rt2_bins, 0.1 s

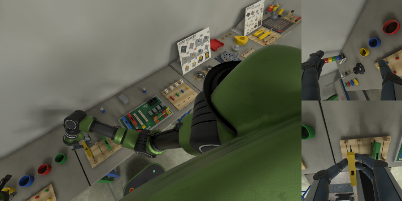R 472 150 154, -8 -2 -100, 2 -100 2, 10, tips 0 -14 144, 12 13 146, -12 13 146. L 473 513 247, 63 47 -62, -50 -37 -78, 126, tips 0 75 145, 12 -74 147, -12 -74 147. Base. Head -37 57. Camera 89 -38 927, 43 -33 -84, -60 -80 0

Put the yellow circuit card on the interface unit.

0 130 109 131 128 128 128 255 128 128 128 128 128 128 128 128 128 128 128 128 128 128 128 0 128 128 128 128 128 128 128 128 128 128 128 128 128 128
